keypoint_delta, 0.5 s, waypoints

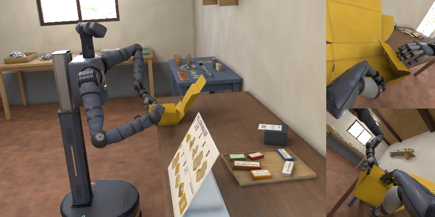R -78 670 1908, 8 74 67, 5 -68 74, 83, tips 15 -2 125, 21 95 126, 4 95 125, -13 96 122, -28 96 107. L -132 675 2047, -17 68 -71, -98 -15 10, 0, tips 16 -37 124, 21 -48 125, 6 -50 125, -12 -51 120, -26 -49 109. Base. Camera 1517, -2 31 95, 100 6 0

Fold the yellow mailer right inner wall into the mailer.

R501476525499512434499561457t500500500i500499500m501493501r500500500l500502500 L501501500494499500503500499t509458475i498520490m499510495r500503499l500501500 B500500500
